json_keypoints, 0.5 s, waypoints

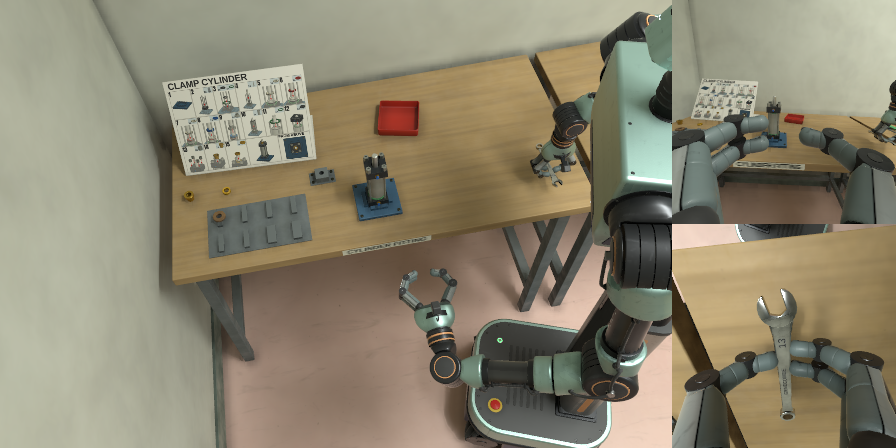R 111 -390 893, 1 -4 -100, 95 33 0, 9, tips 0 -14 129, 12 13 130, -12 12 130. L 421 94 1081, 37 -92 11, -93 -37 0, 29, tips 0 24 129, 12 -23 131, -12 -23 131. Base. Camera 371 761 2317, 19 -52 -84, -97 -21 -9
{"right": {"points": [109.7, -384.8, 1013.0, 97.0, -394.6, 893.2, 124.8, -385.0, 893.1], "thumb": [0.0, -14.1, 129.0], "index": [11.5, 12.6, 130.0], "middle": [-11.5, 12.3, 130.2]}, "left": {"points": [377.0, 205.0, 1068.3, 398.2, 85.0, 1080.9, 444.0, 103.3, 1080.9], "thumb": [0.0, 23.5, 129.2], "index": [11.5, -23.0, 130.6], "middle": [-11.5, -22.7, 130.5]}, "base": [0.0, 0.0, 0.000]}

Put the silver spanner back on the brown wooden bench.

{"right": {"points": [102.0, -381.6, 978.5, 94.7, -391.0, 858.7, 113.5, -384.3, 858.6], "thumb": [0.0, -8.8, 126.0], "index": [11.5, 8.2, 128.2], "middle": [-11.5, 6.2, 127.4]}, "left": {"points": [377.5, 205.3, 1067.9, 398.9, 85.4, 1080.6, 444.4, 103.5, 1080.6], "thumb": [0.0, 23.6, 129.2], "index": [11.5, -22.4, 130.8], "middle": [-11.5, -22.6, 130.1]}, "base": [0.5, 0.1, 0.000]}
